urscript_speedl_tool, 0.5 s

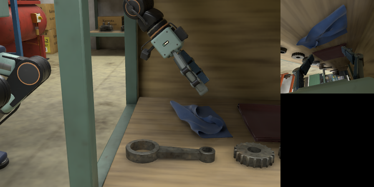R 172 220 830, 63 76 -16, 22 2 97, 110. Camera 601, 0 28 96, 100 1 0

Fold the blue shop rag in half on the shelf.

speedl(in_tool([0.001, 0.008, -0.001, -0.03, 0.00, -0.01]), a=5)
rq_move(51)
